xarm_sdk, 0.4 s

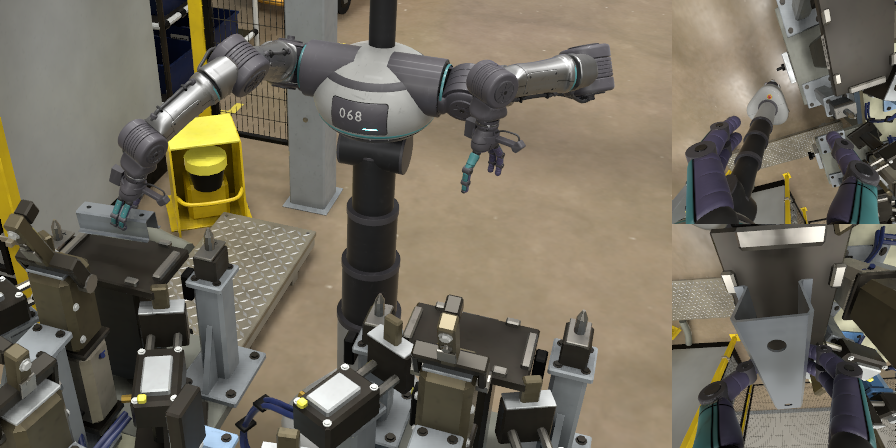R 436 -327 1072, 1 -33 -94, 100 3 0, 28, tips 0 -21 95, 8 18 96, -8 18 96. L 258 260 1177, 0 0 -100, 91 -42 0, 70, tips 0 41 96, 8 -40 97, -8 -40 97. Camera 1487 433 1931, -77 -27 -57, -33 94 1
right.set_servo_cartesian([436.4, -326.6, 1071.5, -179.9, 19.2, 91.6])
right.set_gripper_position(288)
right.move_thumb(0.0, -21.5, 95.1)
right.move_index(7.6, 17.9, 96.2)
right.move_middle(-7.6, 18.1, 96.4)
left.set_servo_cartesian([258.4, 260.1, 1177.4, -179.9, 0.3, 65.0])
left.set_gripper_position(714)
left.move_thumb(0.0, 41.1, 96.5)
left.move_index(7.6, -40.1, 97.0)
left.move_middle(-7.6, -40.1, 97.0)

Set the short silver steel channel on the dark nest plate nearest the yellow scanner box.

right.set_servo_cartesian([438.8, -329.6, 1066.2, -180.5, 19.4, 90.0])
right.set_gripper_position(140)
right.move_thumb(0.0, 15.6, 71.1)
right.move_index(7.6, -14.9, 76.3)
right.move_middle(-7.6, -15.7, 76.4)
left.set_servo_cartesian([258.1, 260.4, 1177.4, -179.9, 0.3, 65.0])
left.set_gripper_position(716)
left.move_thumb(0.0, 41.6, 96.4)
left.move_index(7.6, -40.0, 96.9)
left.move_middle(-7.6, -40.0, 97.0)
